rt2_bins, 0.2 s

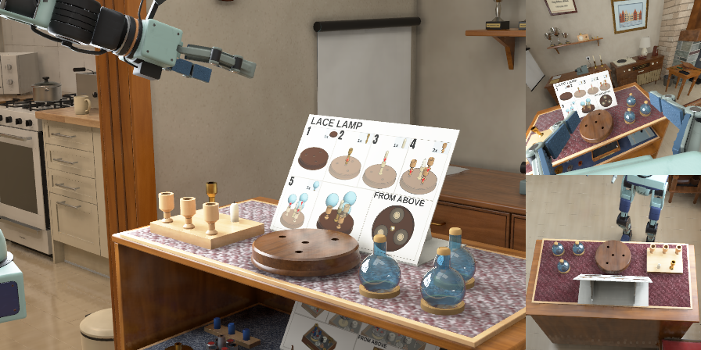R 457 -160 430, 93 2 -36, 6 -99 11, 138. Camera -153 -1380 546, 47 86 -21, 87 -48 -2

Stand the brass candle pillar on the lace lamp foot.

0 143 153 118 129 132 135 17
